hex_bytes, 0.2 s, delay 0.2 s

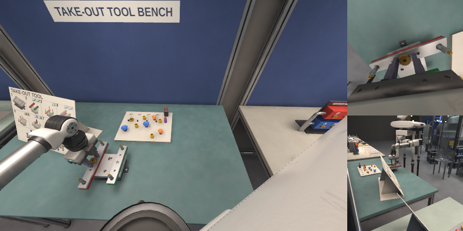R -350 536 271, 0 100 0, 17 0 99, 36. Base. Camera 629, 0 70 72, 100 0 0

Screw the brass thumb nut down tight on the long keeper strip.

8047FE8028028012E9AC8800800800
